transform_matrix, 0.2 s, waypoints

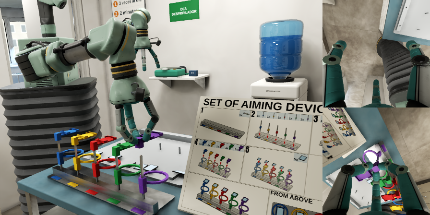R 425 -712 193, 12 -1 -99, -97 19 -12, 15, tips 0 -17 146, 12 7 145, -13 7 145. L 449 64 307, 0 0 -100, 0 -100 0, 142, tips 0 82 147, 71 -41 147, -71 -41 147. Base. Camera 455 -1375 407, 4 98 -21, 100 -6 -6
right matrix: -0.194 -0.973 0.123 0.425 -0.981 0.195 -0.009 -0.712 -0.015 -0.123 -0.992 0.193; gripper: 0.015; thumb: 0.000 -0.017 0.146; index: 0.012 0.007 0.145; middle: -0.013 0.007 0.145
left matrix: 1.000 0.001 -0.002 0.449 0.001 -1.000 0.002 0.064 -0.002 -0.002 -1.000 0.307; gripper: 0.142; thumb: 0.000 0.082 0.147; index: 0.071 -0.041 0.147; middle: -0.071 -0.041 0.147
base: 0.000 0.000 0.000

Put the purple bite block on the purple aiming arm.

right matrix: -0.199 -0.972 0.123 0.427 -0.979 0.201 0.009 -0.710 -0.034 -0.119 -0.992 0.183; gripper: 0.000; thumb: 0.000 -0.015 0.144; index: 0.010 0.006 0.143; middle: -0.009 0.005 0.143
left matrix: 1.000 0.001 -0.001 0.449 0.001 -1.000 0.003 0.064 -0.001 -0.003 -1.000 0.307
